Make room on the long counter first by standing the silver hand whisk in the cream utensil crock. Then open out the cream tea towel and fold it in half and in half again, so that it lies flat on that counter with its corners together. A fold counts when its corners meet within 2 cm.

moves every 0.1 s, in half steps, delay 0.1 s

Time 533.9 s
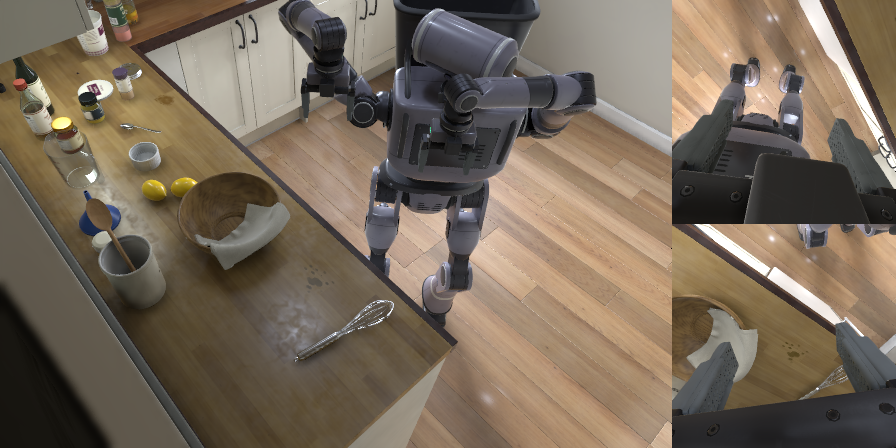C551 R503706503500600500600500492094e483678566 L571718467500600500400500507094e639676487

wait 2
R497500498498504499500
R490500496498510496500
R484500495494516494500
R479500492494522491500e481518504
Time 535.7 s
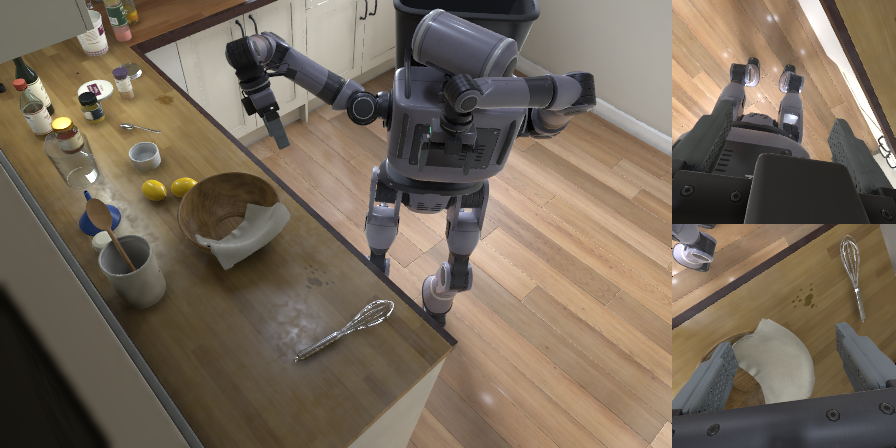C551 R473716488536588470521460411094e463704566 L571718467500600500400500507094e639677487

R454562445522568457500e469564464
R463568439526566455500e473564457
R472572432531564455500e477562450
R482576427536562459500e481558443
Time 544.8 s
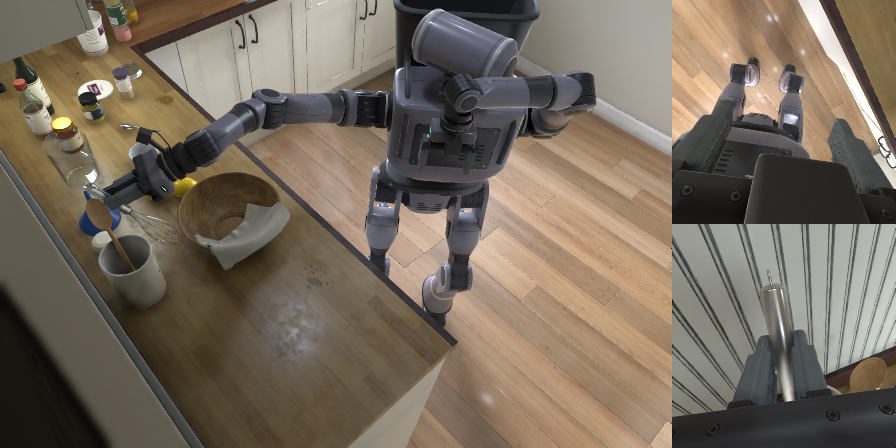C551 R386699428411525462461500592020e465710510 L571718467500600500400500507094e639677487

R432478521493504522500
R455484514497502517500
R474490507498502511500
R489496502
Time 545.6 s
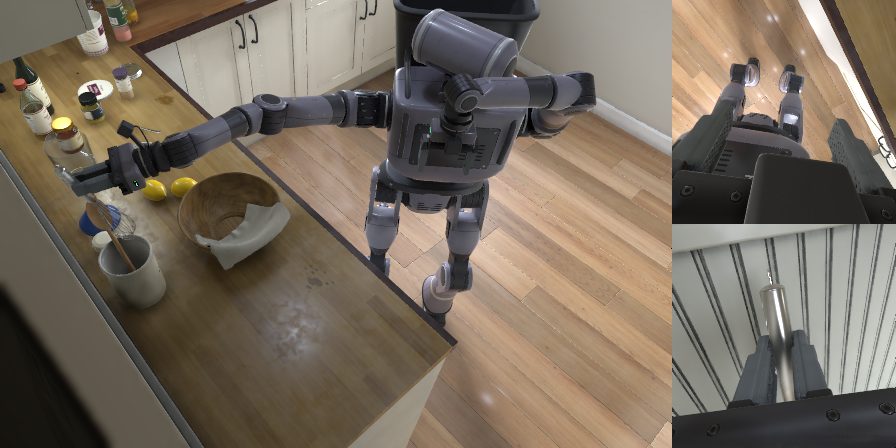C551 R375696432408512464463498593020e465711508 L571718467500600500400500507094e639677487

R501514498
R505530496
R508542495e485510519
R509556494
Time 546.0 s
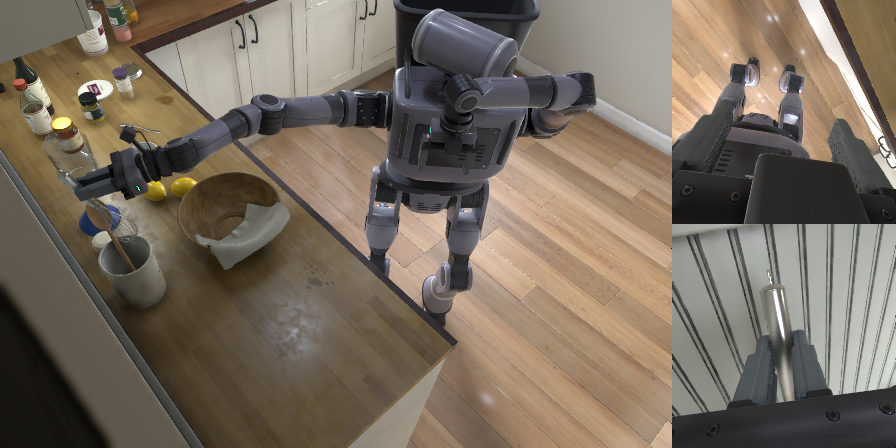C551 R375700431408512464463498593020e464713509 L571718467500600500400500507094e639677487

R509564494
R508570495501500498500
R506568499
R502564501
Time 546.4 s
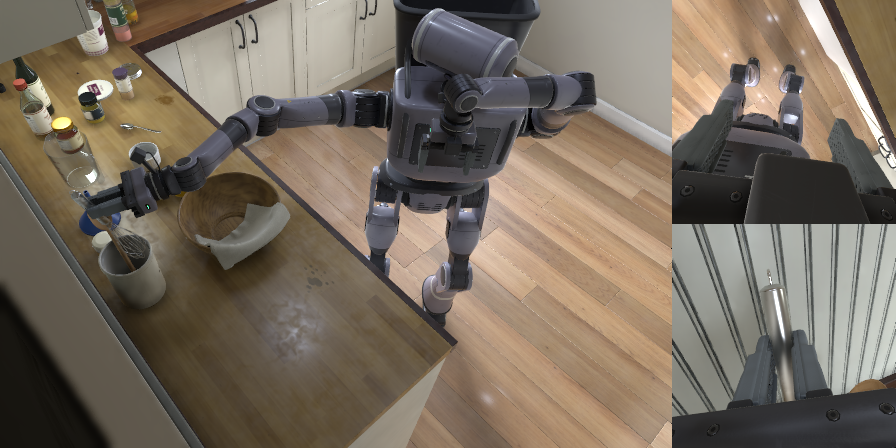C551 R377715430407511464464498593020e460718514 L571718467500600500400500507094e639676487

R500564504
R498560503501498498500
R497556505
R497550505502500497500
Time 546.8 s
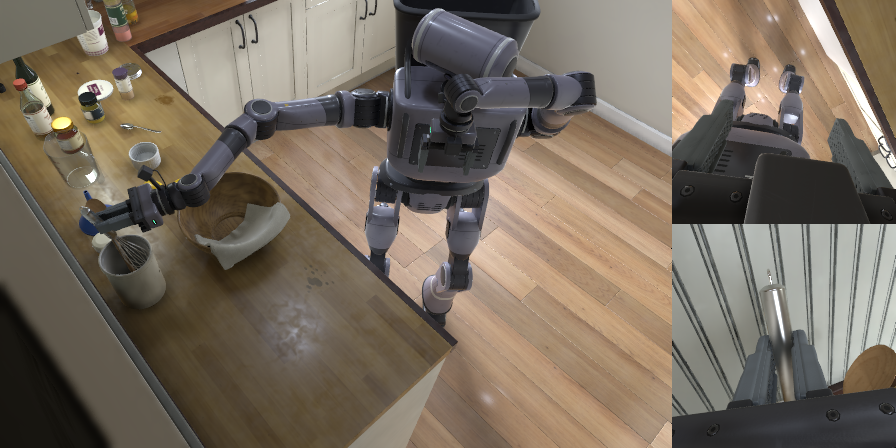C551 R376726431408511464463498593020e459722516 L571718467500600500400500507094e639676487

R496548507
R497542505
R500536504
R500530504e499502502
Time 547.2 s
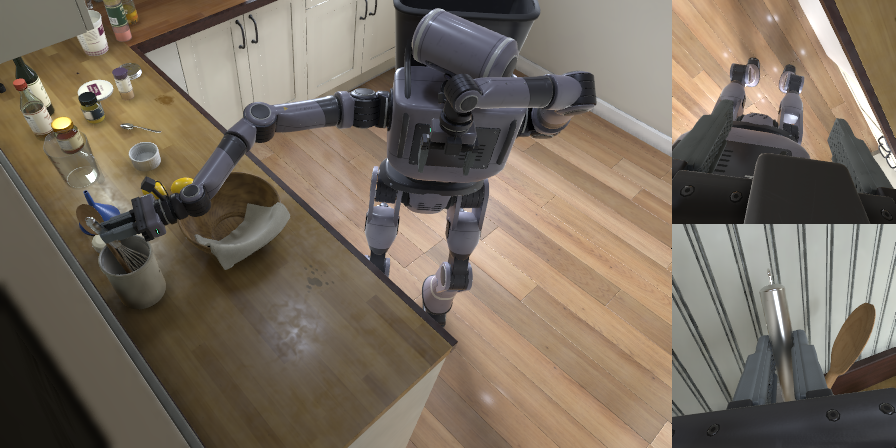C551 R375736432407512464464498593020e458725517 L571718467500600500400500507094e639676487

R500524504
R499516502
R499510502
hold
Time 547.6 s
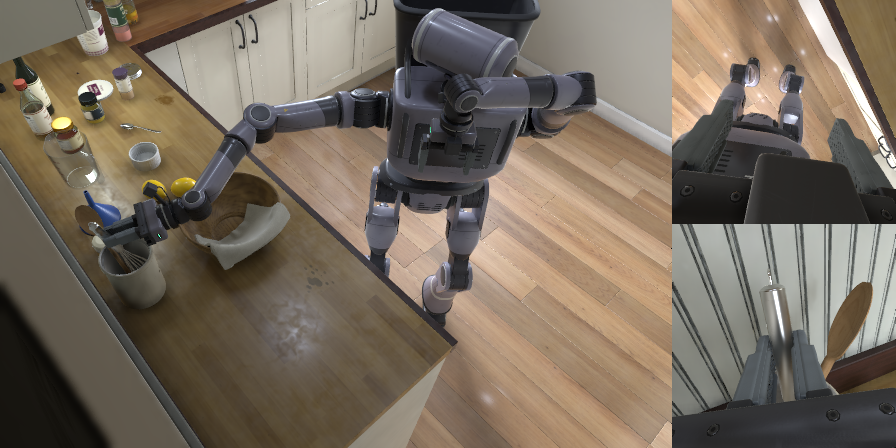C551 R375740432408512464463499593020e458726517 L571718467500600500400500507094e639676487

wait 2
R502502501
R502502501503500499504
hold
R499504502500500500513
hold
R500504500500498500511
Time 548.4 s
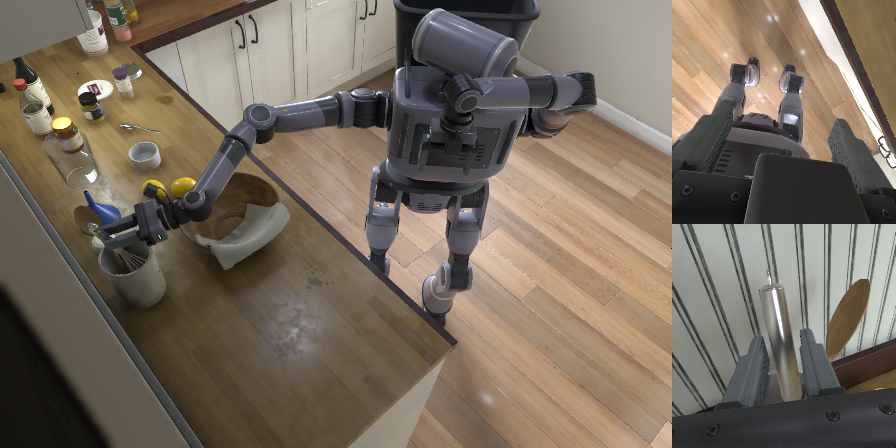C551 R375741433407512464464499593033e458726517 L571718467500600500400500507094e639676487

hold
R500502500503500499504
R500502500
R501502498500500500500
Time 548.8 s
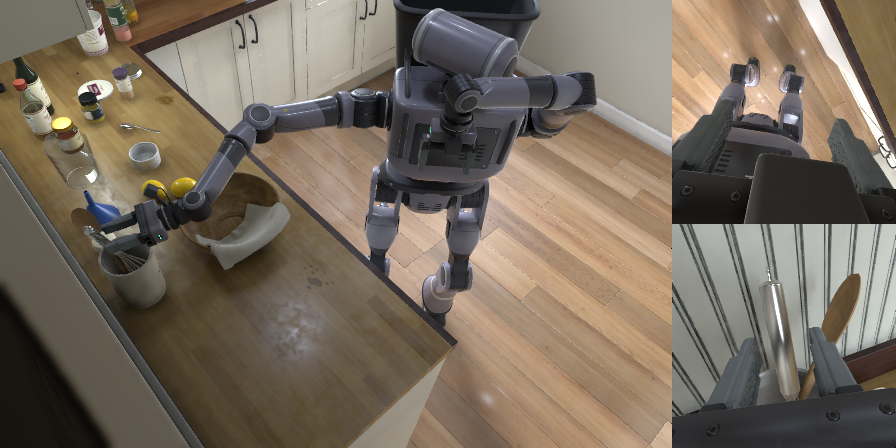C551 R375741433408512464463498593048e458727517 L571718467500600500400500507094e639676487

hold
hold
hold
R511492505500500496500
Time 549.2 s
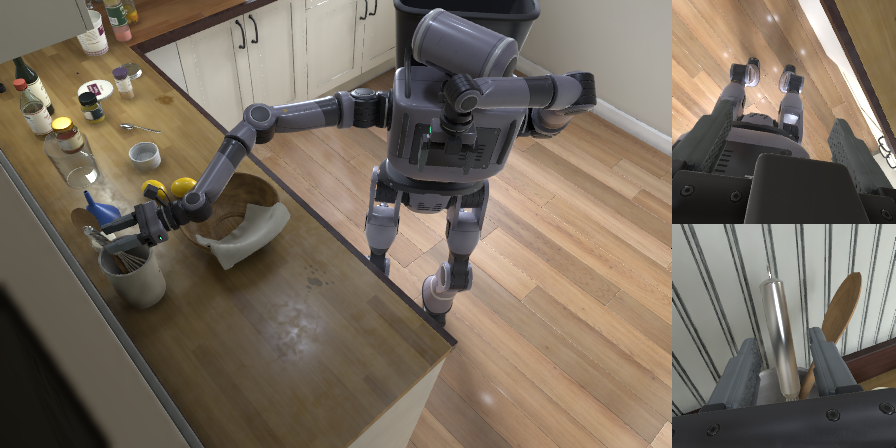C551 R375741433408512464463498593048e458727517 L571718467500600500400500507094e639676487

R526484512504500490500
R547472520509500482500
R562464525513498475500
R571468526520492475500
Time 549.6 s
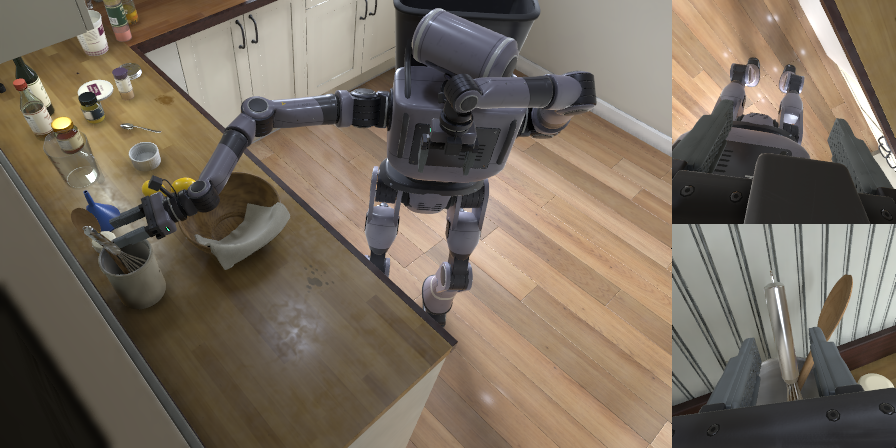C551 R383737435410522464462497593048e456725522 L571718467500600500400500507094e639676487

R571480526529484480500
R567494526537474483500
R562504525542468486500
R559510526542464489500
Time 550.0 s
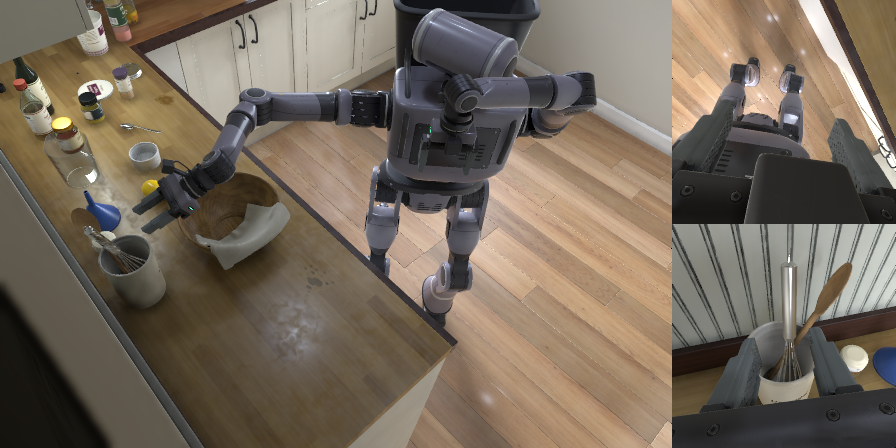C551 R397734441420544459448484584048e454725532 L571718467500600500400500507094e639676487

R560510524544464490500
R559510526545464488500
R561510527545464488500
R560510529542464489500
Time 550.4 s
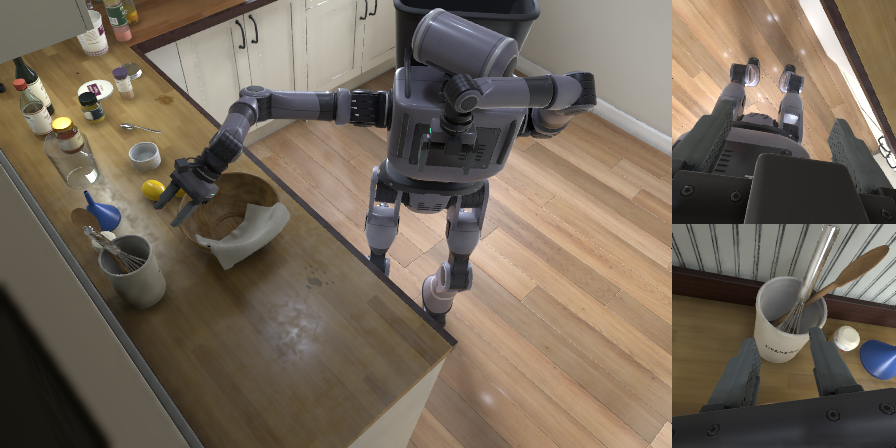C551 R410735447436563457427465558048e454727537 L571718467500600500400500507094e639676487

R560512529541462491500
R558512527540460492500
R559514526538458493500
R559518526535456494500
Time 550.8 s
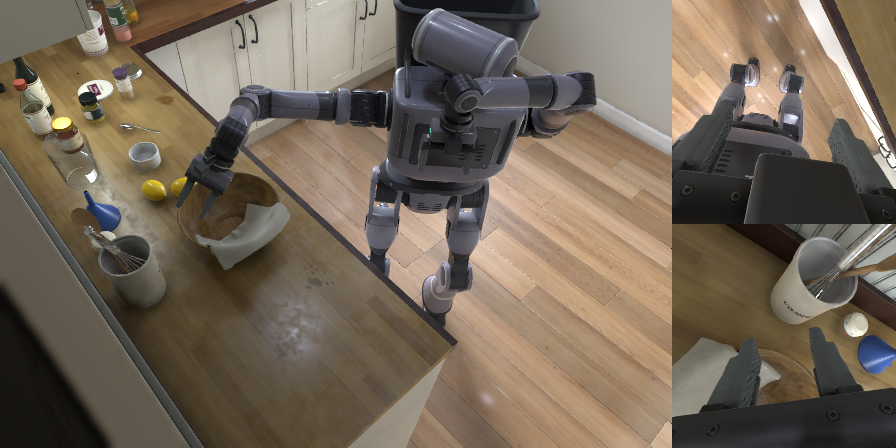C551 R423738452452579461412458523048e454727539 L571718467500600500400500507094e639676487

R559520526529452495497
R558520525527450495500
R559522526524450496500
R559524526524448496500
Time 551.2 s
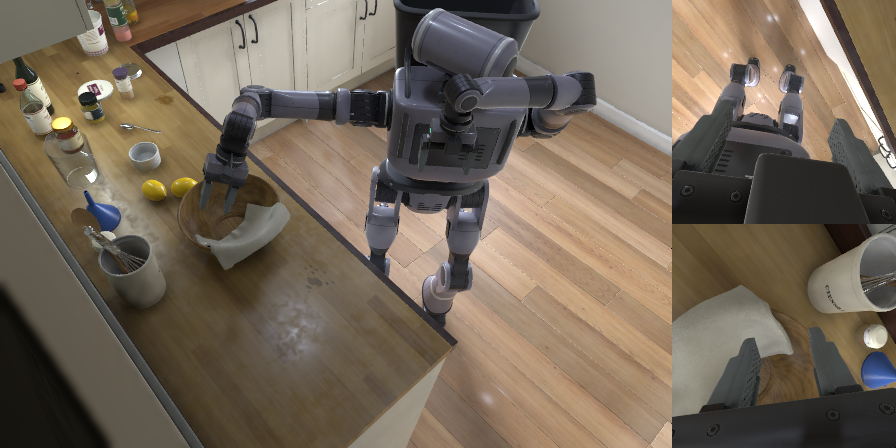C551 R436742458468588465410460482045e453728541 L571718467500600500400500507094e639676487

R557524526524448496500
R558522525524448496500
R558522527524448496500
R558522527523446498500
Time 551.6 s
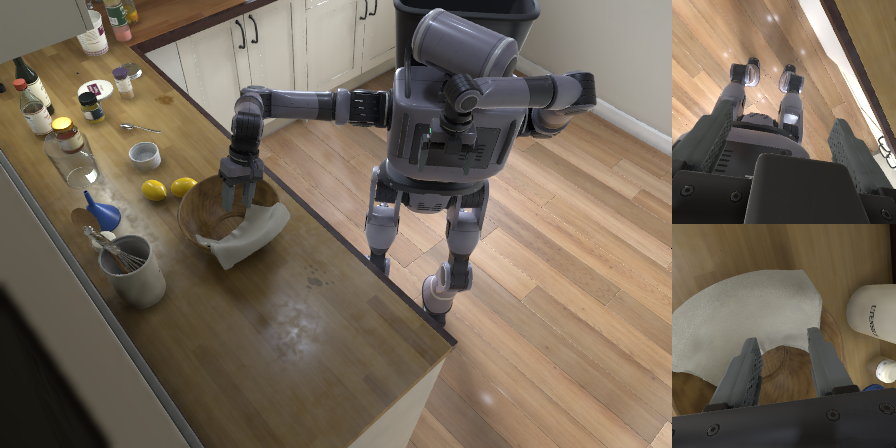C551 R448747463482594470424468443045e453730543 L571718467500600500400500507094e639676487

R557522529523448498500
R557522529524448496500
R556522528524448496497
R556520528522448495500
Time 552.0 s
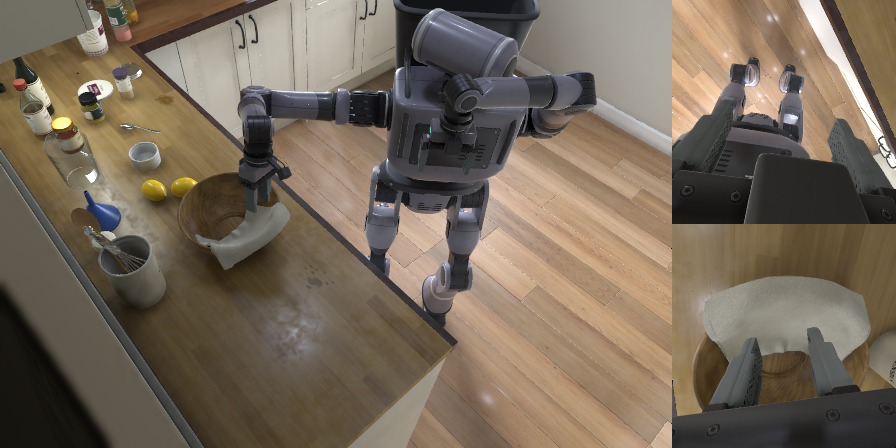C551 R460751469493598482452481414045e453731543 L571718467500600500400500507094e639676487

R553520529521450497500
R545518526518456497500
R537514521515464498500
R526508514513476499500
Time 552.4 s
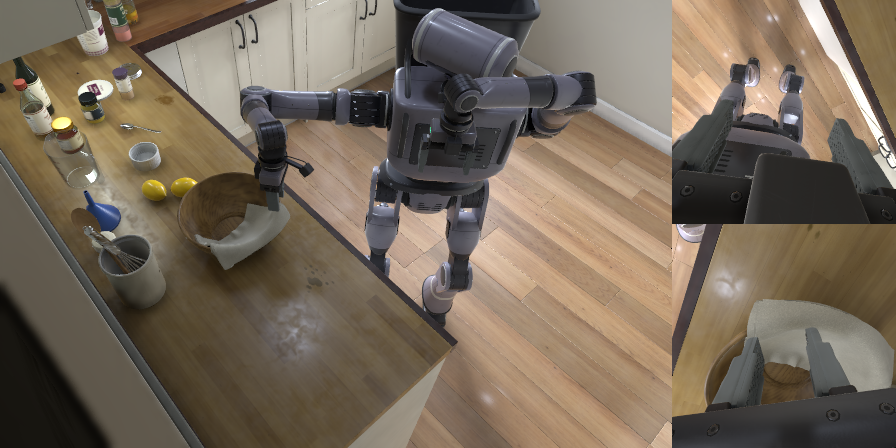C551 R471755475499600495485495401042e453730542 L571718467500600500400500507094e639676487

R516506508508484498500
R507504504
hold
R500500500
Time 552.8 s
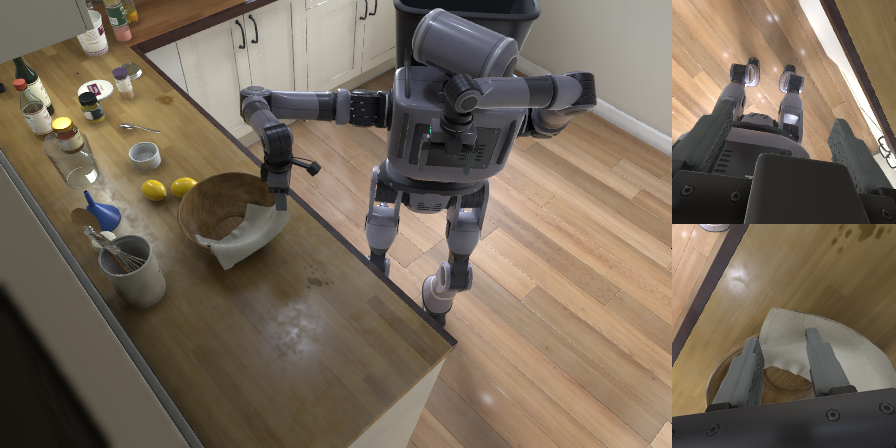C551 R474756477500600500495500400042e453729541 L571718467500600500400500507094e639676487

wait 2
R497510498500504500500
R492524495500508500500
R488540493500512500500
R486548491500512500500
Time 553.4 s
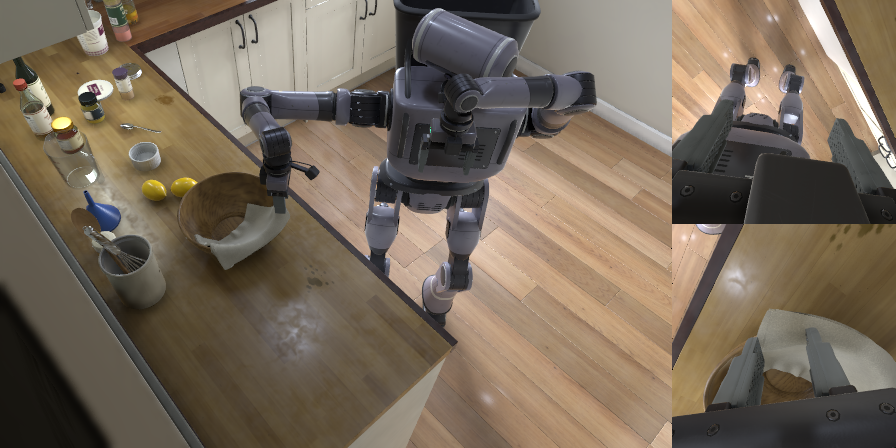C551 R473760476500600500491500400042e453730541 L571718467500600500400500507094e639676487

R490542494500508500500
R495532497
R500522500
R502514501
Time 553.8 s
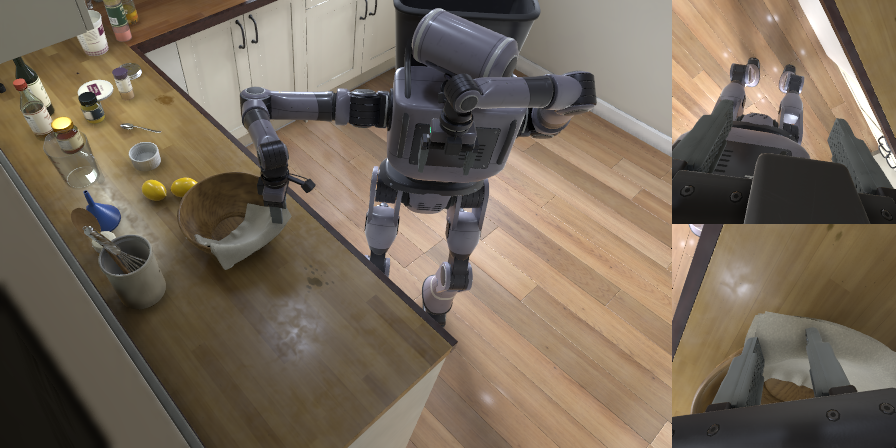C551 R471768475500600500486500401042e453731542 L571718467500600500400500507094e639676487

R500512500
R497510501
hold
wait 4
R497508501500500500490
